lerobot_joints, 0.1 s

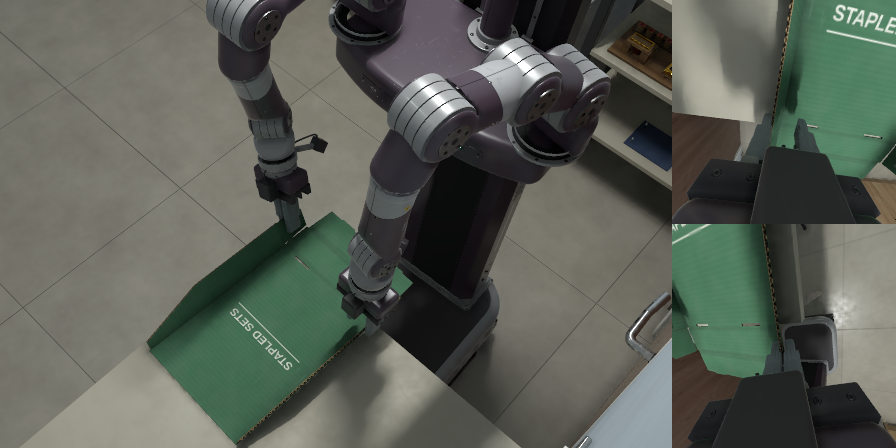R joints 2 47 35 113 -42 -32 39, 331 -122 892, 15 34 -93, -1 -94 -35, 7. L joints -13 55 11 108 -1 6 9, 402 112 911, 0 0 -100, -9 -100 0, 34. Torso joints 854. Base. Camera 964 441 2192, -44 -32 -84, -65 76 5
{"right_j1.pos": 2.3, "right_j2.pos": 47.5, "right_j3.pos": 35.4, "right_j4.pos": 113.4, "right_j5.pos": -41.7, "right_j6.pos": -31.5, "right_j7.pos": 38.7, "right_grip.pos": 7, "left_j1.pos": -12.8, "left_j2.pos": 54.6, "left_j3.pos": 11.5, "left_j4.pos": 108.3, "left_j5.pos": -1.4, "left_j6.pos": 5.7, "left_j7.pos": 8.8, "left_grip.pos": 36, "t1.pos": 853.8, "forward.pos": 0.0, "left.pos": 0.0, "turn_left.pos": 0.0}

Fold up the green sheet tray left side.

{"right_j1.pos": 2.0, "right_j2.pos": 47.5, "right_j3.pos": 35.2, "right_j4.pos": 113.4, "right_j5.pos": -41.7, "right_j6.pos": -30.9, "right_j7.pos": 38.9, "right_grip.pos": 4, "left_j1.pos": -14.7, "left_j2.pos": 54.6, "left_j3.pos": 11.3, "left_j4.pos": 108.0, "left_j5.pos": -0.2, "left_j6.pos": 6.2, "left_j7.pos": 9.6, "left_grip.pos": 36, "t1.pos": 853.7, "forward.pos": 0.1, "left.pos": 0.0, "turn_left.pos": 0.0}
